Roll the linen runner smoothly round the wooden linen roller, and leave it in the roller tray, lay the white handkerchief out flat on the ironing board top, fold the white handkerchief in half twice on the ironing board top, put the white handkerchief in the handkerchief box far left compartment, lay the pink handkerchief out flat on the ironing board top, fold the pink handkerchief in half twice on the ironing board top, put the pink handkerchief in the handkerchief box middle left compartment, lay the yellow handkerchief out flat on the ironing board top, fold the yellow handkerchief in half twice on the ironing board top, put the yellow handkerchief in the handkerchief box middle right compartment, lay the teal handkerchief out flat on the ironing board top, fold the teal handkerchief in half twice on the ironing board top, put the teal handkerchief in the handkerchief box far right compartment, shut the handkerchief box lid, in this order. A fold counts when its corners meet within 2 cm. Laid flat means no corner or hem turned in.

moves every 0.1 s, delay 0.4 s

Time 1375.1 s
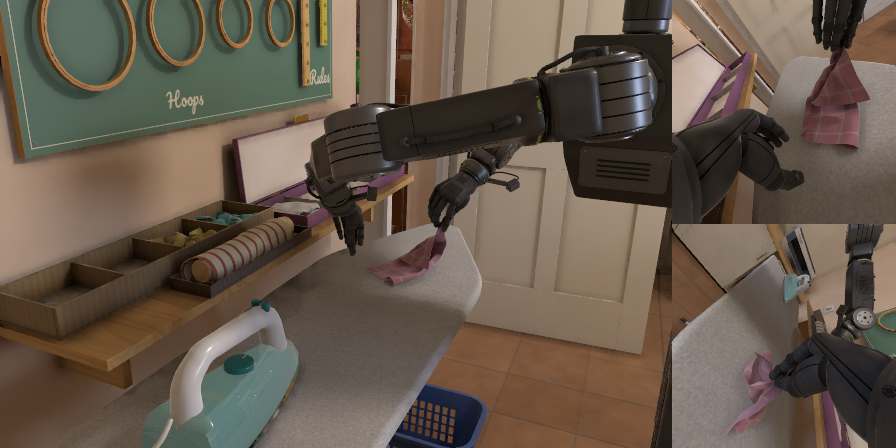C517 R554592546463592514438487422000t511537604i522540605m502540606r490538602l477540592e638526601 L507598531512599498480500402047t513490604i518431606m503430605r489430602l477429592e507531441

hold
L508506501498500506500t500503500i500497500m500497500r500497500l500497499
L514512503497500511500m500498500
L520516504496500516500t500507500i500493500m500493500r500493500l500495499
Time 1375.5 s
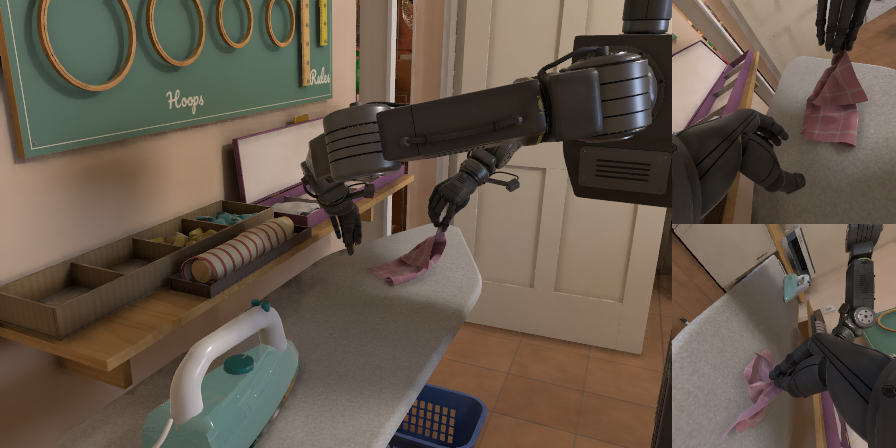C517 R554592546463592514438487422000t511537604i522540605m502540606r490538602l477540592e638526601 L507597531513599497480500402050t513492604i518430606m503429605r489429602l477427592e507531441

L521517504497500518500t500502500i500498500m500498500r500498500l500498500
L519517503497500519500t500507500i500494500m500493500r500494500l500495498
L516517503497500519500t500503500i500498500m500498500r500498500l500498499
L513517502497500519500t500508500i500492500m500493500r500492500l500494497e503493521
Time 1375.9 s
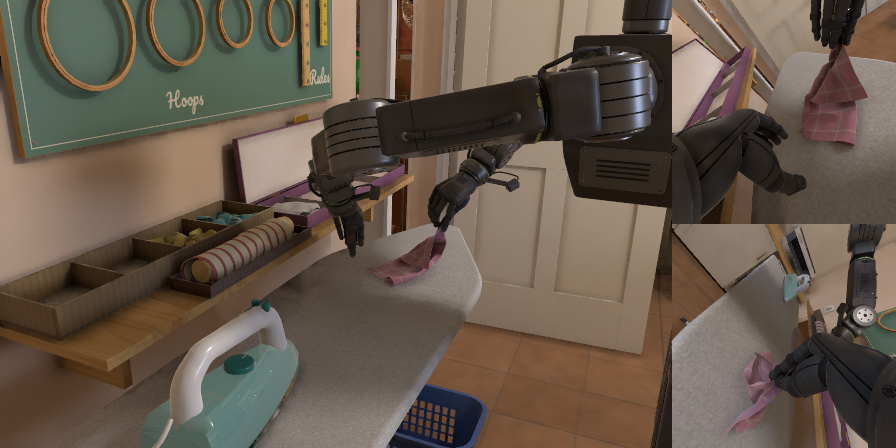C517 R554592546463592514438487422000t511537604i522540605m502540606r490538602l477540592e638526601 L508599532507600495480497402054t513494604i518427606m503427605r489427602l477425591e507529442

L510516501497500518500t500507500i500492500m500493500r500492500
L507515501498500514500
L504514500l499494497
L502513499l499495498
